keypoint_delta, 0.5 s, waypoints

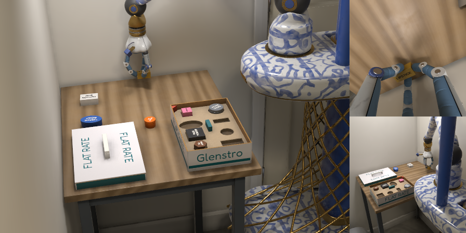R -164 899 1910, 0 100 1, -64 -1 77, 22, tips 0 -18 146, 17 9 146, -18 11 146. Base. Camera 959, -2 50 87, 100 5 0

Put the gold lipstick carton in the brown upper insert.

R575464383497501522516500499t500506497i495497497m509494496 B500500500
